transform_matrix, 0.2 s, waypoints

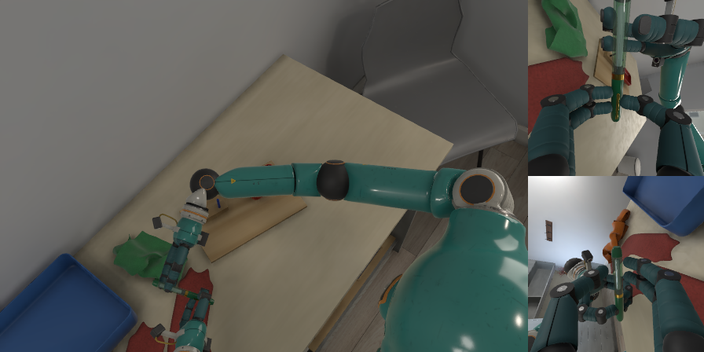R 603 172 928, -13 94 -32, 45 -23 -86, 20, tips 0 -19 145, 12 18 147, -12 18 147. L 539 153 890, 41 -85 -34, -25 -46 85, 7, tips 0 13 128, 12 -11 130, -12 -11 130. Base. Camera 182 417 2010, 29 -46 -84, -88 -48 -4
right matrix: 0.883 0.451 -0.130 0.603 0.257 -0.232 0.938 0.172 0.393 -0.862 -0.321 0.928; gripper: 0.020; thumb: 0.000 -0.019 0.145; index: 0.012 0.018 0.147; middle: -0.012 0.018 0.147
left matrix: 0.878 -0.252 0.406 0.539 0.262 -0.457 -0.850 0.153 0.399 0.853 -0.335 0.890; gripper: 0.007; thumb: 0.000 0.013 0.128; index: 0.012 -0.011 0.130; middle: -0.012 -0.011 0.130
base: 0.000 0.000 0.000

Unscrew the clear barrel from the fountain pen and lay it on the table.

right matrix: 0.883 0.451 -0.131 0.603 0.258 -0.233 0.938 0.172 0.393 -0.862 -0.322 0.927; gripper: 0.026; thumb: 0.000 -0.022 0.146; index: 0.012 0.021 0.147; middle: -0.012 0.022 0.147
left matrix: 0.878 -0.252 0.406 0.539 0.263 -0.456 -0.850 0.153 0.399 0.853 -0.335 0.891; gripper: 0.000; thumb: 0.000 0.001 0.119; index: 0.012 -0.002 0.125; middle: -0.012 0.000 0.124
